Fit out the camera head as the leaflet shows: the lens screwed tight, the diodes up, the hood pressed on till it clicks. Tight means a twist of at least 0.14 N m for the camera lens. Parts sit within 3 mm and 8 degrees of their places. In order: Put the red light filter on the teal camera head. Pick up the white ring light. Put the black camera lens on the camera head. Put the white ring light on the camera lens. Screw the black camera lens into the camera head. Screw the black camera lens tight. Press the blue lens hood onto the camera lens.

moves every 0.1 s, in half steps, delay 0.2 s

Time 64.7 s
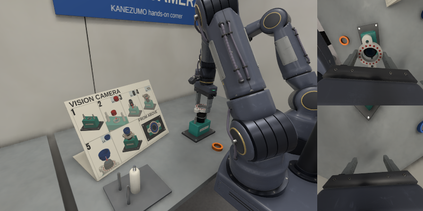C523 R568582490500600500401500510079e619489439 L556589438500600500461500592072e537487375

L500520497500500500500
L499518499
L499514499
hold
hold
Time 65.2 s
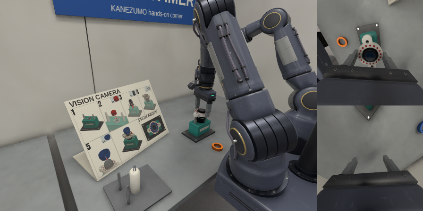C523 R568582490500600500401500510079e619489439 L556595438500600500461500592072e537489378

hold
L501506499
L501514499
L501516499
L501514499500500500513
L501508499
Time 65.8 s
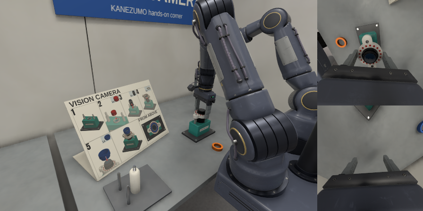C523 R568582490500600500401500510079e619489439 L556597438500600500461500592072e537490380

hold
hold
hold
hold
L502494496
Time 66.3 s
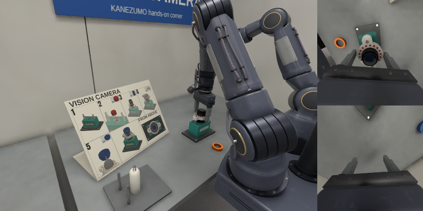C523 R568582490500600500401500510079e619489439 L556599438500600500461500592085e537491380

L500466497
L499434496
L493410484500498500500
R496498498500498500500 L484404466500494500500
R473506495503482500500 L469428438500488500500
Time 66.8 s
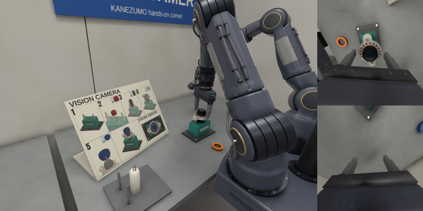C523 R568582490500600500401500510079e619489439 L556590438500600500461500592085e536487373

R445518492508466500500 L455460413500484500500
R421526487513450502500 L447484401499480501500
R406530488516440502500 L447494398499480501500
R398530486514436503500 L451504403499482499500
R401530486514438506500 L458512416499484499500
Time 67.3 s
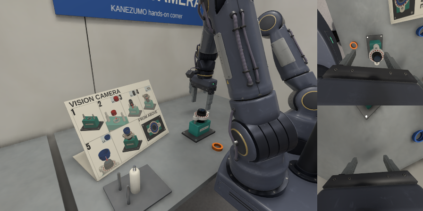C523 R556586488499600506402500482079e610494440 L546577418500600501449499586085e534479348

R398532486514436509500 L468522437499488501500
R401530486512438510500 L481526463499492501500
R401530486511438512500 L493518481
R399532483511436512500 L499506493
R400532482510436513500
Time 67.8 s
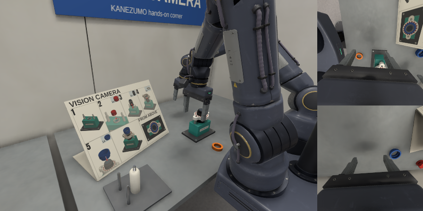C523 R529595484487598514427500431079e598504443 L537582402500600500440500580085e535478337

R401532484507438513500
R408536485505444514500
R424540487504452513500
R451540489503468509500
R476536495501484504500
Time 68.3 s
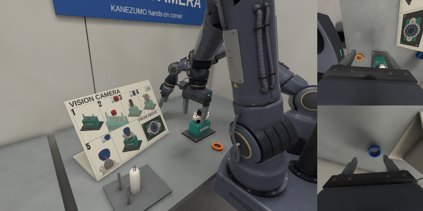C523 R503604480470595508474500403079e588522448 L537582401500600500440500580085e535478337

R493520498500494503500
R501506499
hold
hold
R503514497
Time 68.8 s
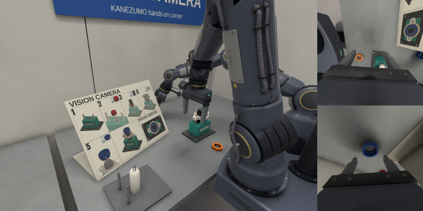C523 R498610479466594505486500401079e586527449 L537582401500600500440500580085e535478337

R503530497
R504538499
R504536499
R504532499
R503526500
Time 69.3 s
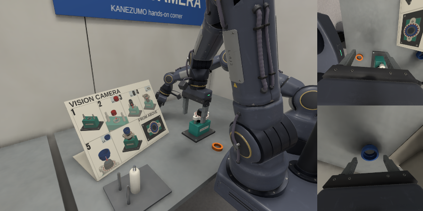C523 R498617479466594505486500401079e585530450 L537582401500600500440500580085e535478337

R501514499
hold
hold
R503498500500500500460
R503498500500500500460
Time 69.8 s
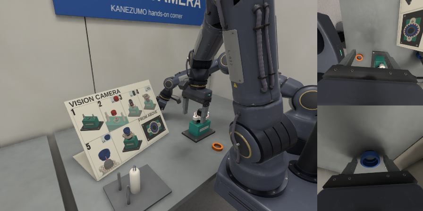C523 R498621479466594505485500401079e584532450 L537582401500600500440500580085e535478337

R501498499500500500460
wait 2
R503498500500500500460
R503498500500500500490
R503498500500500500490
R501498499501500501490
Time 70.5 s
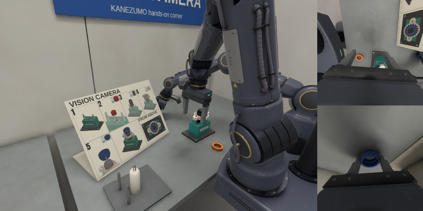C523 R498621479466594505486500401056e584532450 L537582401500600500440500580085e535478337

hold
R503498497500500500500
hold
hold
hold
hold
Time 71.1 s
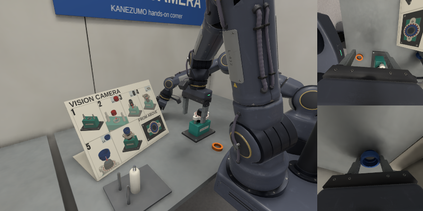C523 R498621479466594505486500401056e584532450 L537582401500600500440500580085e535478337

R507468496
R517436489500502500500
R539420471500506500500
R562426455500510500500
R575432445500510500500
R579438444500512500500
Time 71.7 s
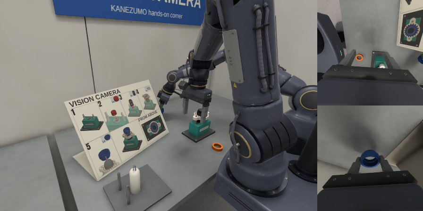C523 R505608473466594507482500402056e592516448 L537582401500600500440500580085e535478337

R581442442499512499500
R581444442499512499500
R583444443499512499500
R582442441499512499500
R582442441500512500500
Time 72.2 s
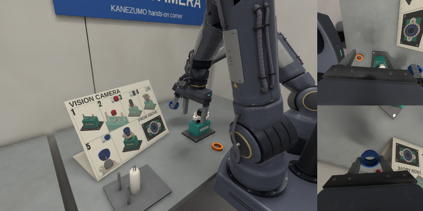C523 R526592459467594510471500404056e608493437 L537582401500600500440500580085e535478337

R581442442501512499500
R582444441500512497500
R579454444499512499500
R571480449499510499500
R558508459499508499500
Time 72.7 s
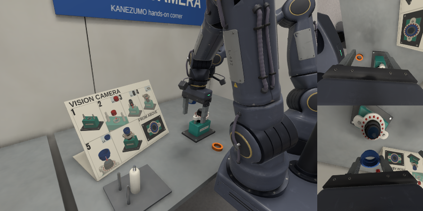C523 R545579445468594513462500408056e625481426 L537582401500600500440500580085e535478337

R536530474
R516536488500502500500
R504526496
hold
hold
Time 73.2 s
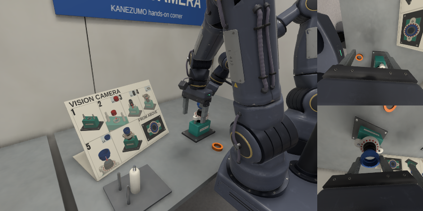C523 R555584438469594514457500410056e633477421 L537582401500600500440500580085e534478338

hold
R501502499
R501506499
R501512499
R501516499
R501520499
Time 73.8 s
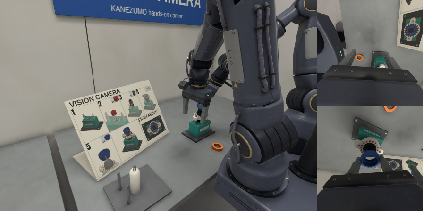C523 R555585438469594514457500410056e632478421 L537582401500600500440500580085e535478337

R503520497
R501520499
R504520499
R503522500
R503520500
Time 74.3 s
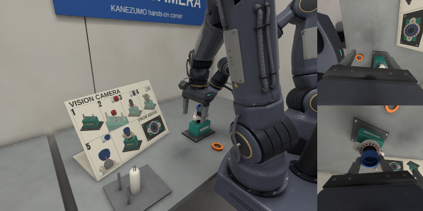C523 R555588438468594515457500410056e629478421 L537582401500600500440500580085e535478338

hold
hold
R503506500
R503496500
R503494500
R501492499
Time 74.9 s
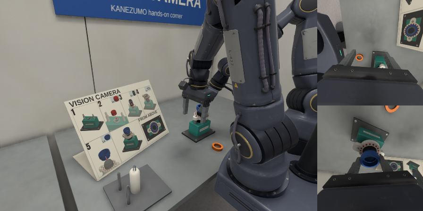C523 R555589438468594515457500410056e629478421 L537582401500600500440500580085e534478338

hold
hold
R501492499500500500514
hold
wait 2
R504496499
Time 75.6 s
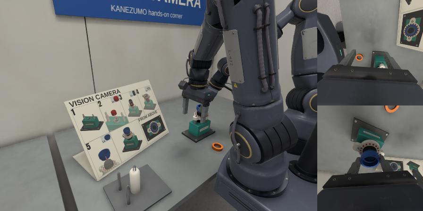C523 R555588438468594515457500410070e629478421 L537582401500600500440500580085e535478337

R504472499500500497500
R506440497499500496500
R519416491493500487500
R532408484489500477500
R540406478485500467500
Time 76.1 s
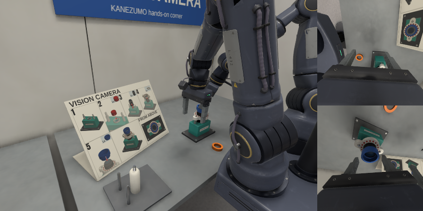C523 R556581438470594514457500410070e634477420 L537582401500600500440500580085e535478337

R544412477482500464500
R539428480485500470500
R527454485489500480500
R516476490495500489500
R507492496497500494500
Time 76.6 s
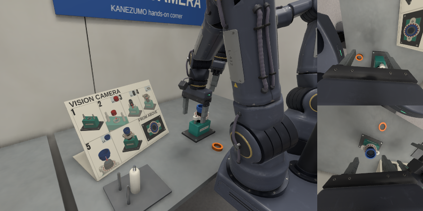C523 R566558433496600502457500410070e642476419 L537582401500600500440500580085e535478338

hold
hold
hold
hold
hold
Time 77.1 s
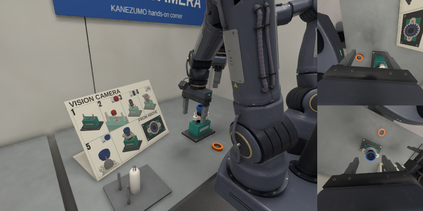C523 R567556433500600500457500410070e641476419 L537582401500600500440500580085e535478337

hold
hold
hold
hold
hold
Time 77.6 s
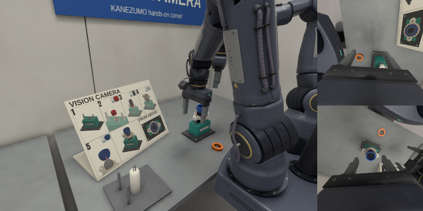C523 R567556433500600500457500410070e641476419 L537582401500600500440500580085e535478337

hold
hold
hold
hold
hold
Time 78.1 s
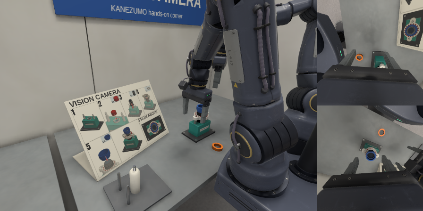C523 R567556433500600500457500410070e641476419 L537582401500600500440500580085e535478337

done
